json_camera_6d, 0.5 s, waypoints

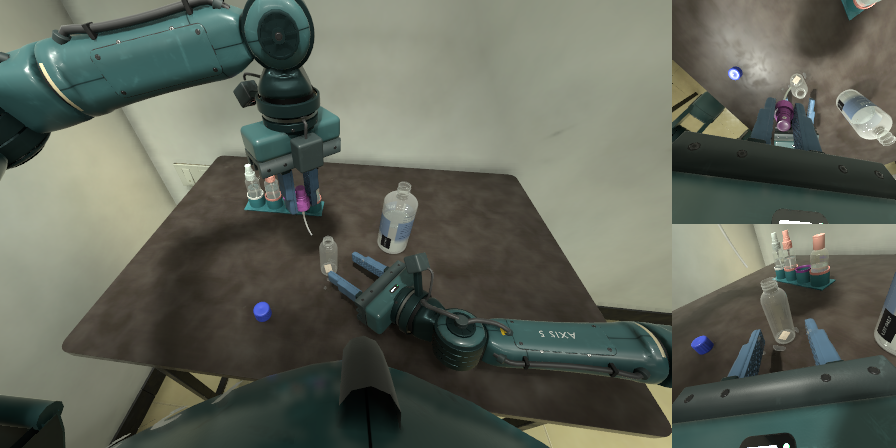R 20 82 485, -68 -35 64, 71 -50 50, 52. L -52 -35 392, 0 70 71, 83 -40 39, 22. Base. Head 5 45. Camera 443, 0 -71 -71
{"right": {"position": [0.020, 0.082, 0.485], "rotation": [-0.147, -0.797, -0.586, 0.714, -0.495, 0.495], "gripper": 0.052}, "left": {"position": [-0.052, -0.035, 0.392], "rotation": [-0.563, -0.584, 0.584, 0.826, -0.402, 0.394], "gripper": 0.022}, "base": [0.000, 0.000, 0.000], "head": [0.088, 0.786]}

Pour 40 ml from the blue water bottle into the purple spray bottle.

{"right": {"position": [0.086, 0.079, 0.453], "rotation": [-0.121, -0.801, -0.586, 0.768, -0.450, 0.456], "gripper": 0.090}, "left": {"position": [-0.093, -0.025, 0.404], "rotation": [-0.320, -0.669, 0.671, 0.947, -0.224, 0.228], "gripper": 0.000}, "base": [0.001, 0.000, 0.000], "head": [0.085, 0.782]}
